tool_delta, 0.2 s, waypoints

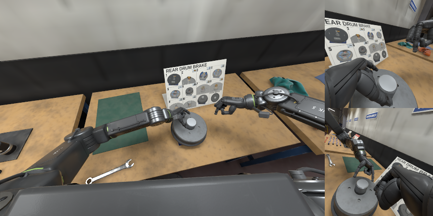R 256 431 278, -42 89 -16, -75 -25 61, 0, tips 18 37 68, 15 40 104, 5 36 63, -8 34 55, -19 32 50. L 132 504 284, 71 67 -24, -31 -2 -95, 51, tips 12 3 105, 12 -84 105, 5 -36 58, -8 -35 51, -18 -34 46. Base. Head -3 54. Camera 651, 0 81 58, 100 0 0

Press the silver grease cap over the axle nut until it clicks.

R491475472510507517500t500500500i500500500m500500500r500500501l500500500 L505509456500500500505t501505500i501499500m500500504r500500503l500500502 B500500500
